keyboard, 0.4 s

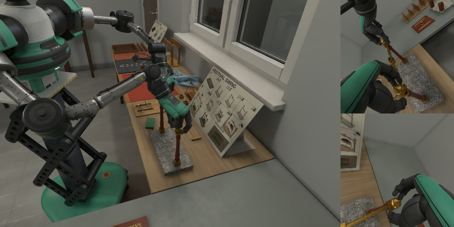R 35 474 584, -1 100 -1, 87 0 -50, 33, tips 15 23 124, 24 71 125, 6 70 125, -10 41 62, -22 40 56. L -35 474 791, 0 100 1, -34 -1 94, 32, tips 15 -23 124, 24 -70 125, 6 -70 125, -10 -41 62, -22 -40 56. Base. Camera 697, 1 58 82, 100 -1 0

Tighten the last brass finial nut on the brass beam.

R> a1 s1 q36 ring 0 0 1 little 0 0 2 L> a1 s1 q36 ring 0 0 2 little 0 0 1
